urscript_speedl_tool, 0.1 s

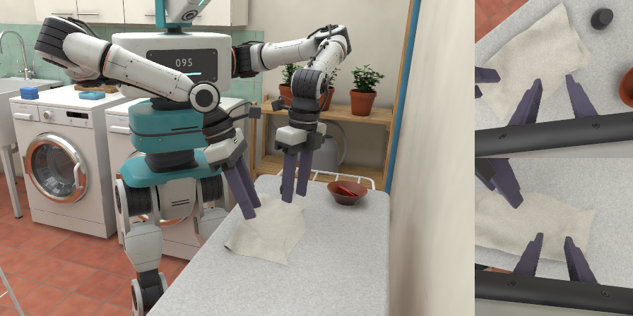R 36 397 767, 39 92 -10, -26 1 -97, 40. L 139 398 844, -5 100 1, 70 2 71, 45. Camera 1345, 0 35 94, 100 -1 0

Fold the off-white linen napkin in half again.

speedl(in_tool([-0.042, -0.089, -0.010, -0.04, 0.12, -0.05]), a=5) # right
rq_move(175) # right
speedl(in_tool([-0.045, -0.075, 0.013, 0.00, 0.07, -0.91]), a=5) # left
rq_move(166) # left
